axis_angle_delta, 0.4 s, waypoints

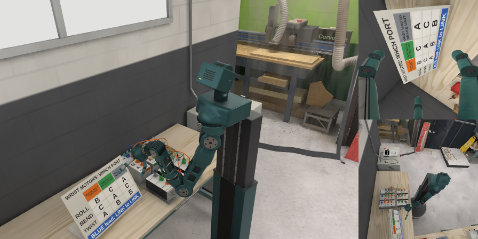R 346 -348 322, 46 -40 -79, 26 91 -31, 148, tips 0 -84 152, 73 42 152, -73 42 152. Base. Camera 852 757 1252, -54 -69 -48, -78 62 -2

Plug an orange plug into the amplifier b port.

done
